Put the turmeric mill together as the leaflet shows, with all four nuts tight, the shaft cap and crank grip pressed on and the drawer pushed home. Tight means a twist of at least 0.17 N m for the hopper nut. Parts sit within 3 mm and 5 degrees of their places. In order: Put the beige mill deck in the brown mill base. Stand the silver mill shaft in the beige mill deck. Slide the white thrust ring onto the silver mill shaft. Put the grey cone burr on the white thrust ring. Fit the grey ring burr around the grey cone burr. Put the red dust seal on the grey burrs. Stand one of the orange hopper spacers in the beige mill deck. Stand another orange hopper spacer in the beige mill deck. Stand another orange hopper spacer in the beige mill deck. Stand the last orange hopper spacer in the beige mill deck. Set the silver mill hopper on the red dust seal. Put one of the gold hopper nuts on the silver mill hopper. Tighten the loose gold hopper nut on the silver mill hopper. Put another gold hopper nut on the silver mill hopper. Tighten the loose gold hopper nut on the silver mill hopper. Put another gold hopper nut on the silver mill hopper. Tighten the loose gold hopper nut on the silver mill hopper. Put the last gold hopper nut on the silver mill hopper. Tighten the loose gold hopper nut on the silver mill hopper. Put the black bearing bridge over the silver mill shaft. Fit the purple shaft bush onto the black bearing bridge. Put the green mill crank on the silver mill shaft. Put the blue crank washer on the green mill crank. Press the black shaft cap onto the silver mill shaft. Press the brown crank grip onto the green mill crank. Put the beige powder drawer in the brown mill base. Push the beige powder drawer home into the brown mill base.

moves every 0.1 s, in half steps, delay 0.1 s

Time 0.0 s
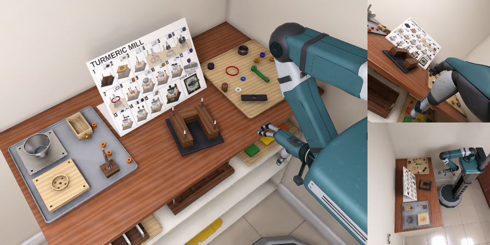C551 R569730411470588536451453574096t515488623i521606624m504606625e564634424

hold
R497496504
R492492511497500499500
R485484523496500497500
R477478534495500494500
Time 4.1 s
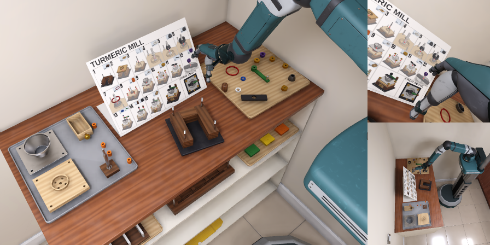C551 R513714489476596512458478588096t515488623i521606624m504606625e567594422

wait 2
R495498494
R487498487500496500500
R472496476499494498500
R460496464499490498500
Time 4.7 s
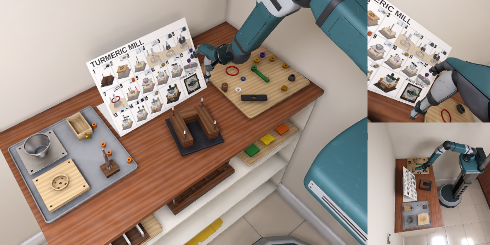C551 R511713487476596512456478587096t515488623i521606624m504606625e566593421

R447494452499488498500
R439494445499486498500
R433492442499484498500
R432492440499484498500
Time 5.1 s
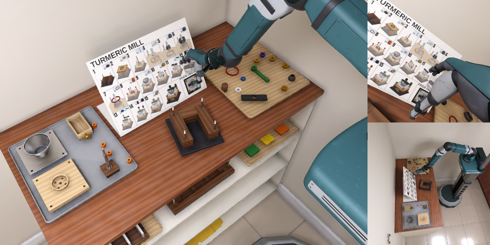C551 R500712477476597509448480583096t515488623i521606624m504606625e560592416

R431494438498484496500
R433494437498484496500
R433494437499484498500
R433494437499484498500
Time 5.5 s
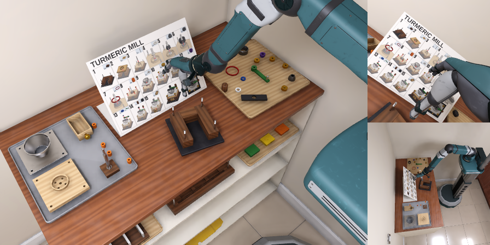C551 R486711464478597505438482576096t515488623i521606624m504606625e553592409

R439494443499486498500
R447494451499488498500
R458496460499490498500
R469498469499492498500
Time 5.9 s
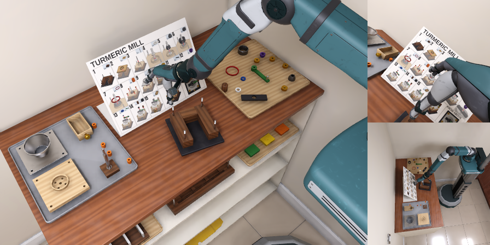C551 R474710453479598502430483570096t515488623i521606624m504606625e549592403

R475498477500494500500
R484498486
R492498493500498500500
hold
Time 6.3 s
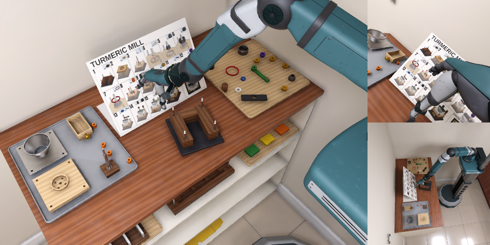C551 R470710449479598501428484567096t515488623i521606624m504606625e547593402

hold
hold
R501500502
R504500503 B500500502
R506500504500502500500 B501500505
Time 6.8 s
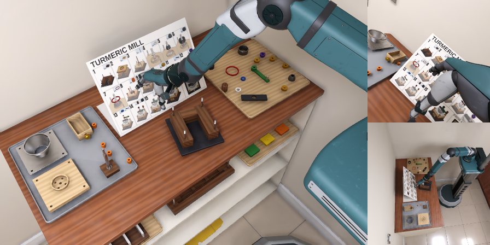C551 R469709449479598501427484567096t515488623i521606624m504606625e547593402

R507500505 B501500509
R509500509500502500500 B501500511
R512500512500502500500 B501500513
R518500518500504500500 B502500515
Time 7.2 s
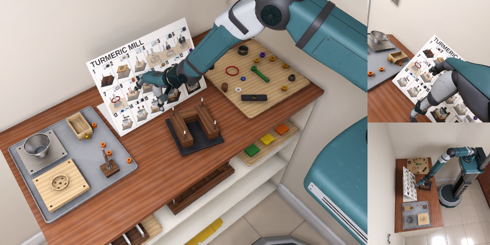C551 R468709446479598501426484566096t515488623i521606624m504606625e546592401

R520500523500506500500 B502500517
R522500527500506500500 B503500519
R526500530500506500500 B503500521
R530500534500508500500 B503500522
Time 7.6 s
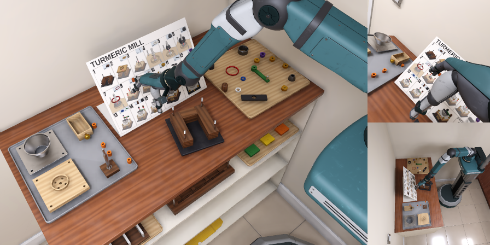C551 R466709444479598501426484565096t515488623i521606624m504606625e544592400

R532500538500508500500 B502500522
R534500541500508500500 B503500523
R535500543500508500500 B503500524
R536500545500508500500 B503500524
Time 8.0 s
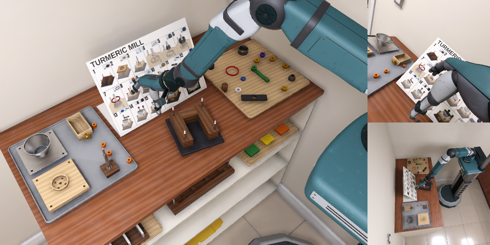C551 R465709443479598501425484564096t515488623i521606624m504606625e543591400

R537500544500510500500 B503500524
R538498546500510500500 B503500523
R536500547502508499500 B503500522
R536500547502508499500 B502500521
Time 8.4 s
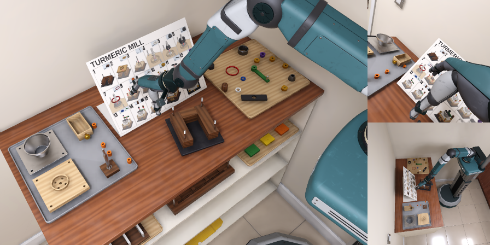C551 R466709443479598501425483564096t515488623i521606624m504606625e542590400

R535500543500510500500 B502500519
R532498542500510500500 B502500517
R530500539500508500500 B502500516
R527502536500506500500 B502500514
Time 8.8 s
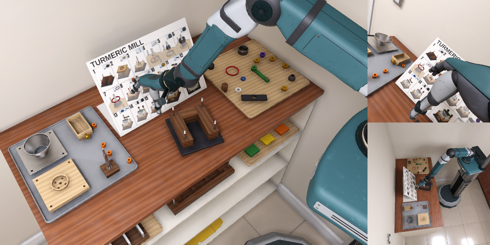C551 R466709444479598501426483565096t515488623i521606624m504606625e541589401

R524500531500506500500 B502500511
R523500529500506500500 B501500508
R519500524500504500500 B501500506
R514500520 B500500504
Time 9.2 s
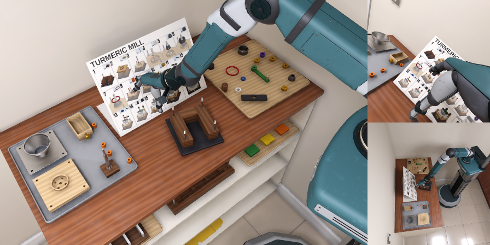C551 R468709446479598502427483566096t515488623i521606624m504606625e541589402

R510500515500502500500
R508500512500502500500
R507500510500502500500
hold
